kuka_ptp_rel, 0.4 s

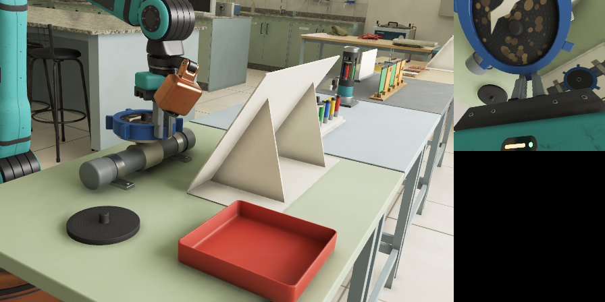R joints 7 2 103 0 75 16, 664 -80 111, -1 0 -100, 40 92 -1, 11. Camera 1183 -813 386, -42 84 -33, 88 47 7

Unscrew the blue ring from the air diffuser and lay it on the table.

PTP_REL {A1 -5.92, A2 -1.87, A3 2.02, A4 -0.06, A5 -0.42, A6 -41.95}
GRIP(0.0)
